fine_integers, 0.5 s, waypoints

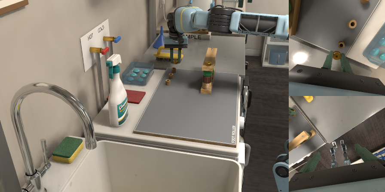R 428 -56 1173, 0 0 -100, 0 -100 0, 110. L 657 201 914, 0 0 -100, 84 54 0, 24. Base. Camera -92 1441 1509, 53 -69 -48, -80 -59 -3
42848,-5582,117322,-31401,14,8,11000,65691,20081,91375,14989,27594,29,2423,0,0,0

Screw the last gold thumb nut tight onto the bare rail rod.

42822,-5588,117324,-31405,13,-1,11000,60483,18712,96375,1707,31406,-63,1841,-53,17,2
